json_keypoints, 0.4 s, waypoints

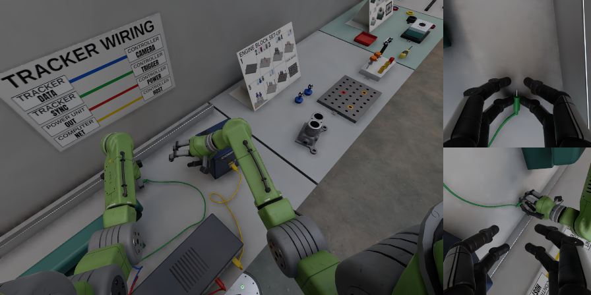R 522 87 1029, 19 70 -69, -6 71 70, 59, tips 18 -38 147, 18 38 147, -18 21 146, -18 -22 146. L 520 299 866, -4 9 -99, 92 40 0, 20, tips 18 18 147, 18 -18 146, -18 -12 145, -18 12 145. Base. Head -6 55. Camera 105 -7 1667, 57 -6 -82, -11 -99 0
{"right": {"points": [499.4, 2.9, 1111.8, 524.8, 58.9, 1001.3, 520.0, 115.0, 1057.1], "thumb": [18.3, -37.7, 146.7], "index": [18.4, 37.5, 146.9], "middle": [-18.4, 21.4, 146.5], "ring": [-18.4, -21.7, 146.2]}, "left": {"points": [525.1, 287.3, 985.6, 538.7, 306.6, 866.3, 502.3, 290.8, 866.2], "thumb": [18.4, 17.9, 147.0], "index": [18.4, -17.9, 146.1], "middle": [-18.4, -12.0, 144.7], "ring": [-18.4, 12.1, 145.5]}, "base": [0.0, 0.0, 0.000], "head": [-0.106, 0.958]}

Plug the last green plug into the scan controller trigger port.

{"right": {"points": [482.2, 30.2, 1067.8, 500.4, 85.9, 955.8, 495.8, 142.8, 1011.8], "thumb": [18.3, -38.2, 147.0], "index": [18.4, 37.8, 147.0], "middle": [-18.4, 21.1, 145.8], "ring": [-18.4, -21.6, 146.2]}, "left": {"points": [527.9, 283.5, 1006.9, 540.8, 301.6, 887.3, 507.7, 279.5, 887.0], "thumb": [18.4, 17.8, 147.0], "index": [18.4, -18.0, 146.1], "middle": [-18.4, -3.9, 141.4], "ring": [-18.4, 4.6, 143.0]}, "base": [0.1, 0.1, 0.000], "head": [-0.106, 0.957]}
